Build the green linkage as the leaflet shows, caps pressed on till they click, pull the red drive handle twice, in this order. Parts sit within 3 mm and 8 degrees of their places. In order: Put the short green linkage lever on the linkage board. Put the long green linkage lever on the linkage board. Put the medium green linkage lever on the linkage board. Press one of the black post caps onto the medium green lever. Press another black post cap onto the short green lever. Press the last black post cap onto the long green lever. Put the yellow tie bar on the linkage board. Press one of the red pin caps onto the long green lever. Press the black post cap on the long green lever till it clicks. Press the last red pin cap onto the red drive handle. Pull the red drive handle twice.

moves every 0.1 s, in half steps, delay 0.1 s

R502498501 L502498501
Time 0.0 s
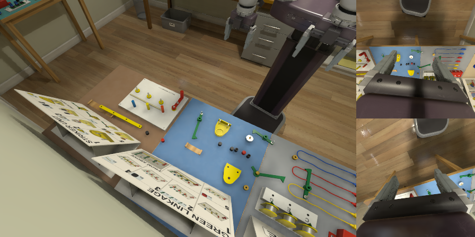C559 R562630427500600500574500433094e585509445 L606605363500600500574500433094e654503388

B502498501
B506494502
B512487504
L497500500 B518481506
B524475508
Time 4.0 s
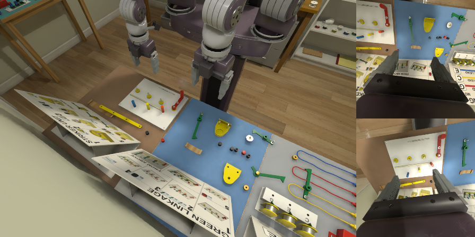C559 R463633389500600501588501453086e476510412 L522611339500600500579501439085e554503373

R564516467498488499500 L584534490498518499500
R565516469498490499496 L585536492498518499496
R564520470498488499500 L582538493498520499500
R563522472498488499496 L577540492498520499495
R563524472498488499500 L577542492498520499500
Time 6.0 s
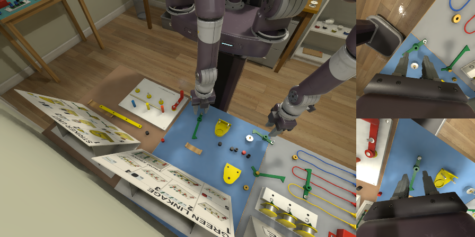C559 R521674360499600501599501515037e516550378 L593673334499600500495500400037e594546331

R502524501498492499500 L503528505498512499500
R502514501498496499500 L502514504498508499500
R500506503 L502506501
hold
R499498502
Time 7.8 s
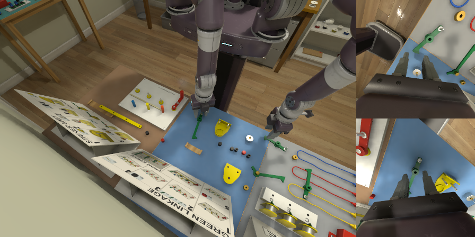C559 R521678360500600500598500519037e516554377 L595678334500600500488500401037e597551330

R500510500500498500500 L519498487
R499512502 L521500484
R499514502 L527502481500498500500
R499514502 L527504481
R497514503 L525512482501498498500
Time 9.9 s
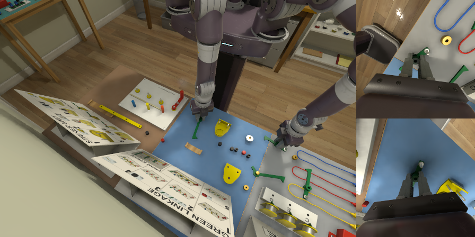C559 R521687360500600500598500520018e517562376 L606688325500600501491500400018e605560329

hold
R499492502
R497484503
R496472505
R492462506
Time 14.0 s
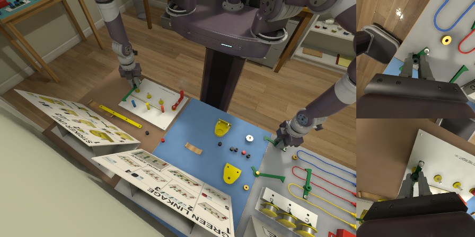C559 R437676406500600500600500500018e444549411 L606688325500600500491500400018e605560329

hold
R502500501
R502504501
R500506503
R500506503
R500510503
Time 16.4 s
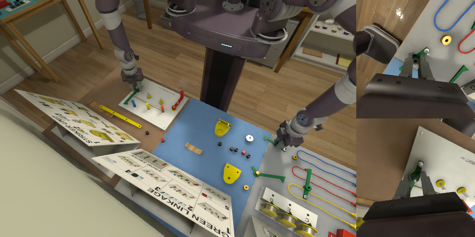C559 R438683406501600500600499500030e443556411 L606688325500600500491500400018e605560329

R500484503 L497484503
R500470503 L493474505
R499458502 L489462507
R497444503 L478452510500496500500
R493434505500500500500 L469450513500490500500
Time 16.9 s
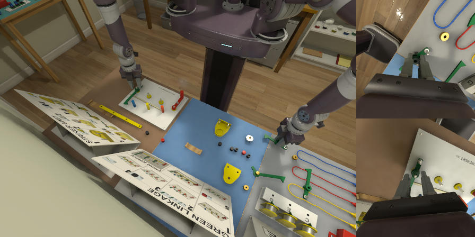C559 R438677406500600500600500500030e444550411 L604682326500600500491500400018e603555330

R485436508 L462456518500484500500
R478440510 L458464522502478501500
R474452512 L461472519502478501500
R474474515 L470482514500484500500
R477486515 L477488512500488500500
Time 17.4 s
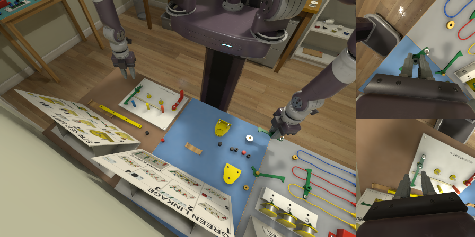C559 R432659408500600500600500500030e440533414 L593671331501600500509500400018e592543332

R476488514 L478488510500488503500
R474488512 L478488510500488503500
R472488515 L477486512500488500500
R454490521 L458482522500482500500
R433494530 L436478530500474500500e436482504
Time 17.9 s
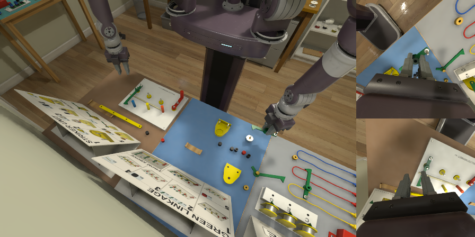C559 R426657411500600500600500500030e438531418 L587668333500600500519500402018e587541333

R424498535 L424478535500472500500e424482507
R421500536 L422480537500472503500e420484514
R425502534 L424484538500472503500e420486522
R433500530 L425484537500472503500e416486526
R447500523 L425484537500474503500
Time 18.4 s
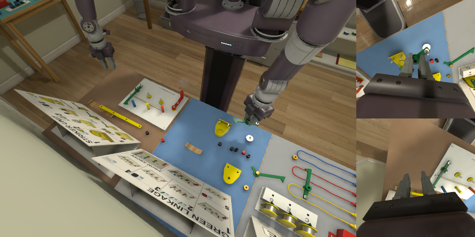C559 R404657421501600499600499500030e430536430 L565662343501600500547499412018e561535338

R459500518 L425486537500476503500
R471500513 L427490538502474501500
R484500507 L428492536502474501500
R493498505 L427492535502476504500
L425492534502476504500
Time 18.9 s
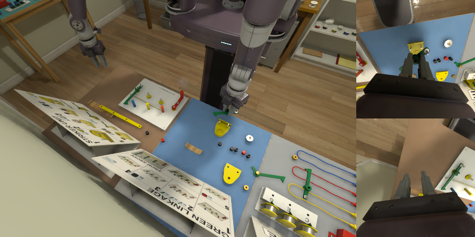C559 R394657424501600500600499500030e427539432 L544659353501600500567499426018e539532351

L425492534500476503500
L424494535500476503500
L422498534502474501500
L423504533502474501500
L423506533500474503500
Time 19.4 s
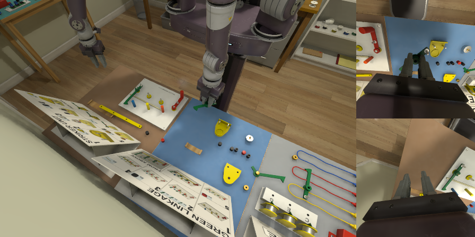C559 R394657425501600500600499500030e427539432 L522658363501600500583499444018e525532367

L425504534500474503500
L422506534502474501500
L418508533500474500500
L418510533499472502500
L421514536500470503500
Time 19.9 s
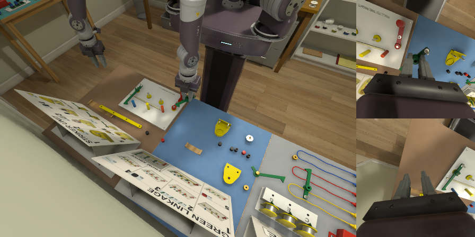C559 R394657424500600500600500500030e427539432 L501661372501600500594499467018e515536379

L427516535500468503500
L432516535500468503500
L438516531502468501500
L443518528502468501500
L452522523500472503500
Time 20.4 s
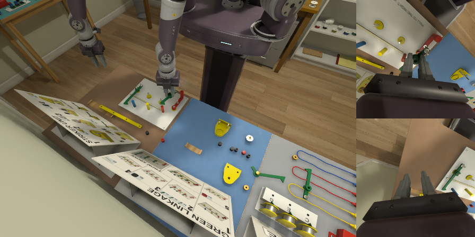C559 R394657425500600500600500500030e427539432 L483665381501600500600499494018e509543386

L461524519500476503500
L469526516
L475528511499496502500
L488524505
L496516502
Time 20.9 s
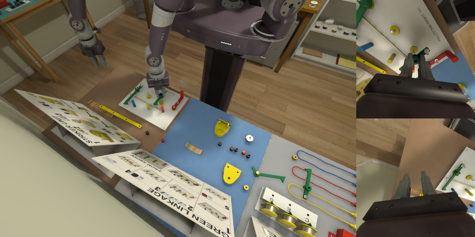C559 R394657424501600500600499500030e427539432 L472672386501600500599499511018e504553390

L500506500
hold
hold
hold
hold
R506498499 L506500499
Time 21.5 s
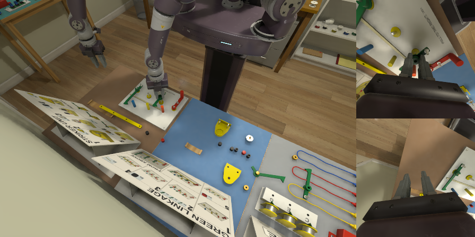C559 R394657424501600500600499500030e427539432 L471675386500600500599500511018e504555390

hold
hold
R503496500
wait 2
L502500501
L500502503
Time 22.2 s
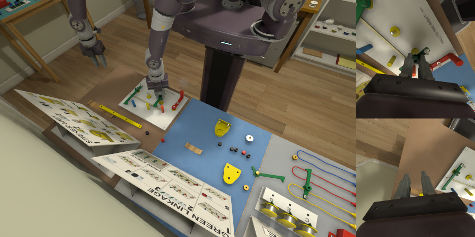C559 R395657424501600500600499500030e428539432 L472675386500600500599500511018e504555390

L500502503
L502504501
L503504500
L503504500
L502506501
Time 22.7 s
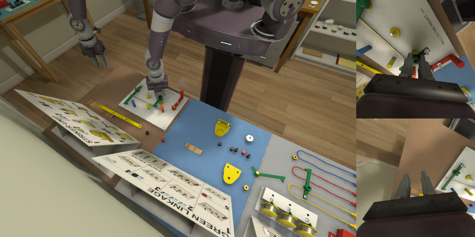C559 R395657424501600500600499500030e428539432 L471676386500600500599500511018e503557390

L502508501
L502510501
L503510500
L503512500
L503512500
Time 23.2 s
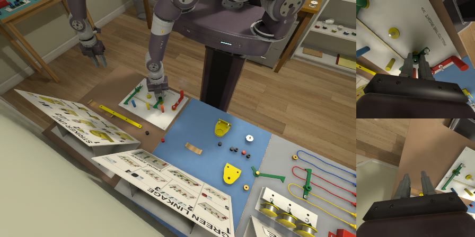C559 R395657424501600500600499500030e428539432 L471679386500600500599500511018e503560390

L503512500
L503510500
L502508501
L502504501
L503502500
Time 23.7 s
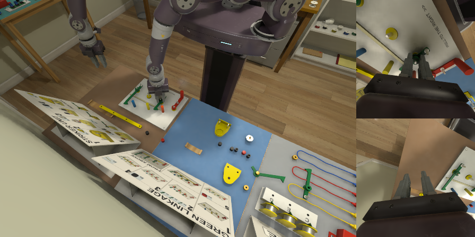C559 R395657424501600500600499500030e428539432 L471683386500600500599500511018e502563390

hold
hold
L503498500500500500514
L503498500500500500511
L502498501
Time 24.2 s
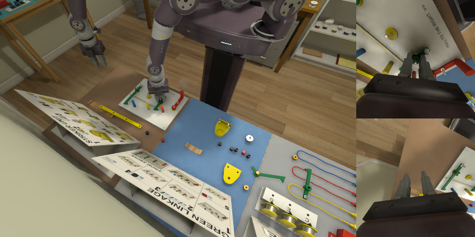C559 R395657424501600500600499500030e428539432 L471683386500600500599500511030e502563390

hold
hold
hold
L503492500
L503482500
L504468498
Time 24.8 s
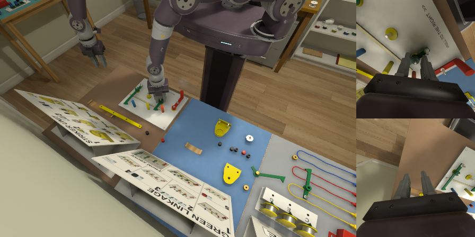C559 R395657424501600500600499500030e428539432 L471682386500600500599500511029e502562390

L505454497
L512440489
L521434481500498500500
L531440472501490498500
L539452465501482498500
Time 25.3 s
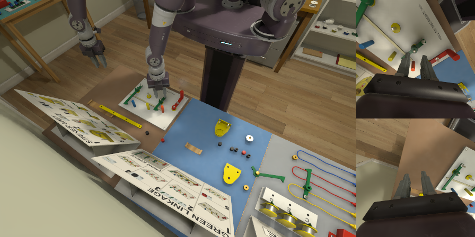C559 R395657424501600500600499500030e428539432 L474667382499600500599501513029e507546387

L542464462500476500500
L545472462498470499500
L550478461500468497500
L555482460501468498503
L561484455500466500500
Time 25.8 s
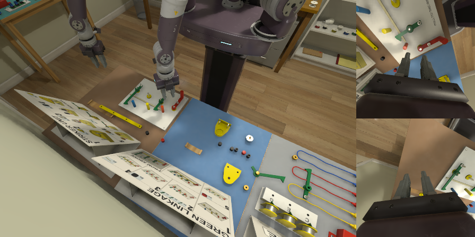C559 R395657424501600500600499500030e428539432 L485660373500600500594500535029e512538380

L568484447498466499500
L573486444498468499500
L577490445498470499504
L579494443500470500500
L580496442501470498500
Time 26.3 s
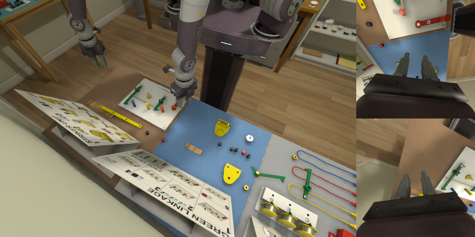C559 R395657424501600500600499500030e428539432 L503656359499600500578501562033e522532368

L580496442500472497500
L579498443498474499500
L580502442498474499500
L580504439498476499503
L583504441500476500500
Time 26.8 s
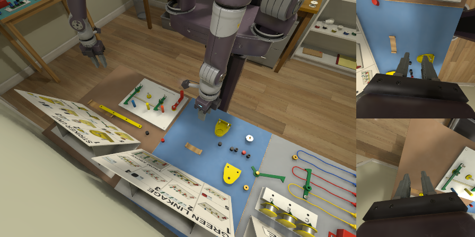C559 R395657424501600500600499500030e428539432 L526656341500600500557500582033e539530350

L581504443500476500500
L583506444498476499500
L585508445498476499500
L584508443498478499500
L583512441498478499500
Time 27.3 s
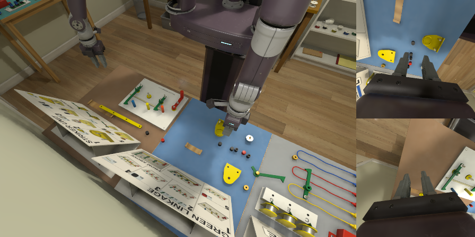C559 R395657424501600500600499500030e427539432 L546657327499600500539500592036e553532340

L584512440498478499500
L584510440498478499500
L583510441500478497500
L584510443500478497500
L584512443498476499500
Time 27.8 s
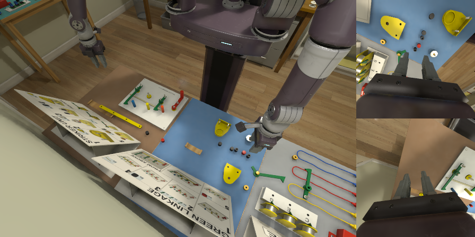C559 R395657424501600500600499500030e427539432 L568660310500600501519500598036e571536332

L583516447498476499500
L582518446498476499500
L580518447498476499500
L583520447498474499500
L586522450498474499500
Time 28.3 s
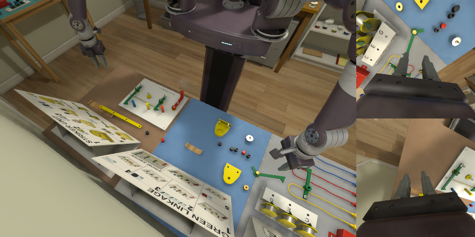C559 R395657424501600500600499500030e427539432 L590664295499600500496500600036e587545327

L584526453498472499500
L580528457498470499500
L571528465498470499500
L560528472498474499500
L548528480498484499500
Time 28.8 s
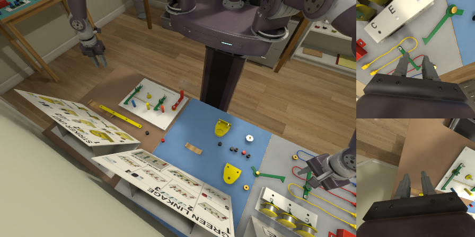C559 R395657424501600500600499500030e427539432 L612672283499600501469499595036e601560324

L540528486
L526524493498498499500
L514516499
hold
L500500500
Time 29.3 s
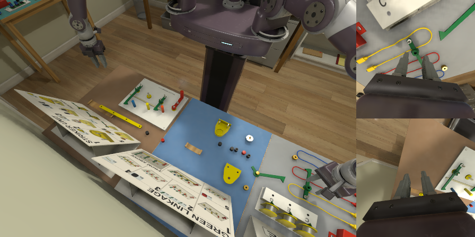C559 R395657424500600500600500500030e427539432 L621679280499600501462499592036e606571324

L500498500498500499500
hold
hold
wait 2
L497500503
hold
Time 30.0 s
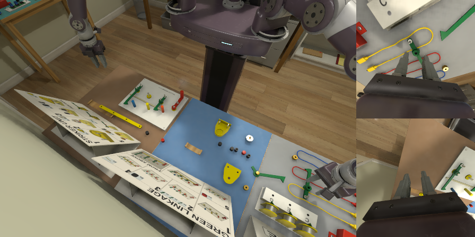C559 R395657424500600500600500500030e427539432 L621679279500600500462500592036e606571324

hold
hold
L500500503
L499504502
L497510500
L498514499
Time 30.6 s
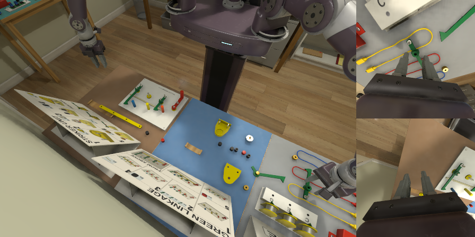C559 R395657424500600500600500500030e427539432 L620680279500600500462500592036e605572324

L500520500
L500522500
L499520502
L499514502498500499500
L500510503
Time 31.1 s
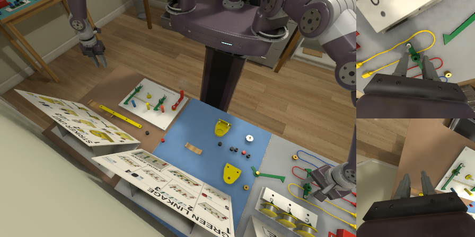C559 R395657424500600500600500500030e427539432 L620686279500600500462500592036e605577324

L502506501
hold
hold
hold
L500498503500500500463
hold
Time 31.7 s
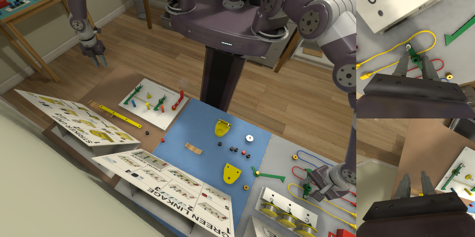C559 R395657424500600500600500500030e427539432 L620687279500600500462500592036e605579324

hold
hold
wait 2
L502492501
L499482502
L497468503
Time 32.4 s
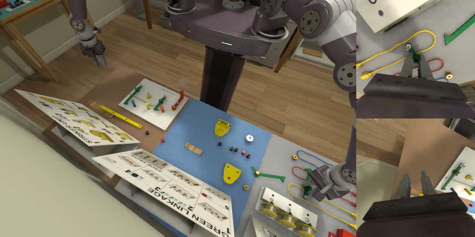C559 R395657424500600500600500500030e427539432 L620686279500600500462500592018e605578324

L494454508
L486438514
L476434519502504501500
L476448519502518501500
L479466516503532500500
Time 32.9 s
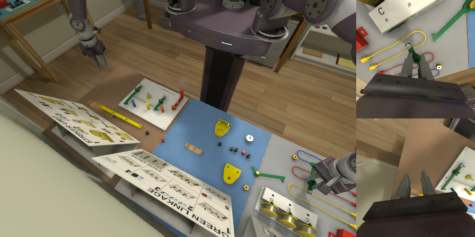C559 R395657424500600500600500500030e427539432 L616672282500600499465501594018e603563325

L478476513503536500500
L477476515500536500500
L475476518499538502500
L471478523502538501500
L467480524502536501500
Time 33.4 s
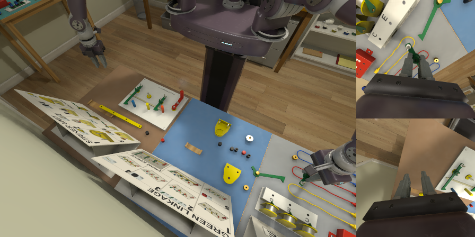C559 R395657424500600500600500500030e427539432 L609666286500600499499501600018e599552326

L463480526500536500500
L461482528500536500500
L462484530502536501500
L456484534502536501500
L452484536502536501500
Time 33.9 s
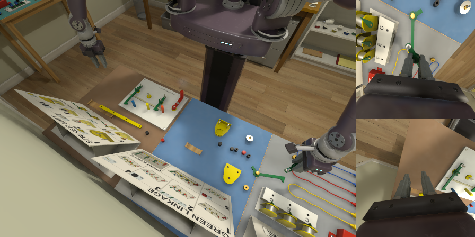C559 R395657424500600500600500500030e427539432 L599661294500600499534501594018e593544328

L448484537500538500500
L444488539500538500500
L443490541502536501500
L440490541502536501500
L436490543502536501500
